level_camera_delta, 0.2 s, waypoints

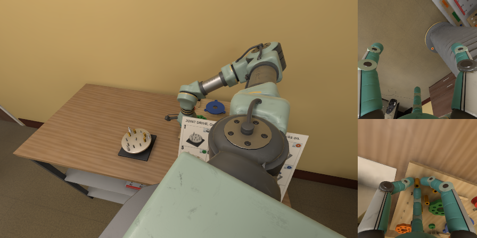R 39 626 475, 0 100 0, 37 0 93, 17, tips 0 -17 147, 15 8 147, -14 8 147. L -427 243 -158, 0 100 0, 53 0 85, 142, tips 0 82 147, 71 -41 147, -71 -41 147. Base. Head -58 48. Camera 672, 0 74 67, 100 0 0

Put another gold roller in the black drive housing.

R500500500500501500501t500501500i500500500m501499500 L500500499500500500500 B500500500 E500500
